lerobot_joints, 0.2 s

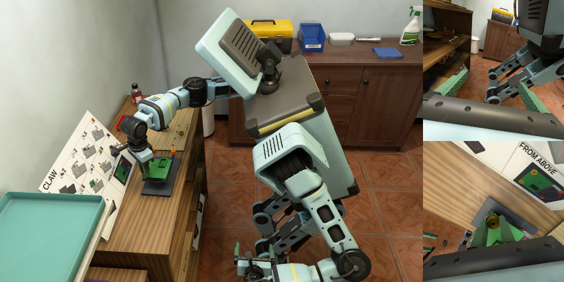R joints 120 -13 -90 44 93 -92 -165, 574 87 957, -1 -1 -100, 67 -75 0, 25. L joints -16 32 20 109 -70 96 -107, 166 287 753, -8 -96 -27, -100 8 1, 110. Torso joints 406. Base. Camera 261 990 1839, 5 -77 -63, -100 -2 -4
{"right_j1.pos": 120.0, "right_j2.pos": -12.6, "right_j3.pos": -90.4, "right_j4.pos": 43.8, "right_j5.pos": 93.2, "right_j6.pos": -92.2, "right_j7.pos": -165.4, "right_grip.pos": 23, "left_j1.pos": -15.7, "left_j2.pos": 32.0, "left_j3.pos": 20.1, "left_j4.pos": 109.0, "left_j5.pos": -69.7, "left_j6.pos": 96.1, "left_j7.pos": -107.4, "left_grip.pos": 100, "t1.pos": 405.8, "forward.pos": 0.0, "left.pos": 0.0, "turn_left.pos": 0.0}

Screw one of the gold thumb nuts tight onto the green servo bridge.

{"right_j1.pos": 120.1, "right_j2.pos": -12.3, "right_j3.pos": -90.6, "right_j4.pos": 44.1, "right_j5.pos": 93.4, "right_j6.pos": -92.0, "right_j7.pos": -141.5, "right_grip.pos": 11, "left_j1.pos": -15.7, "left_j2.pos": 32.0, "left_j3.pos": 20.0, "left_j4.pos": 109.0, "left_j5.pos": -69.7, "left_j6.pos": 96.1, "left_j7.pos": -107.3, "left_grip.pos": 100, "t1.pos": 405.9, "forward.pos": 0.0, "left.pos": 0.0, "turn_left.pos": 0.0}
